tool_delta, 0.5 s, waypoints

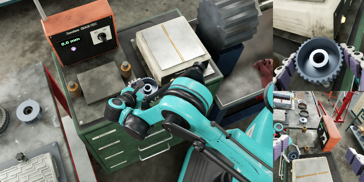R 161 506 649, -88 48 -2, -7 -7 99, 116. L 0 982 543, 46 58 67, 82 0 -57, 88. Camera 1007, -4 88 47, 100 5 0

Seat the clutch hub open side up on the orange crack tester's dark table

R500500500500500500500 L529500462500500500490
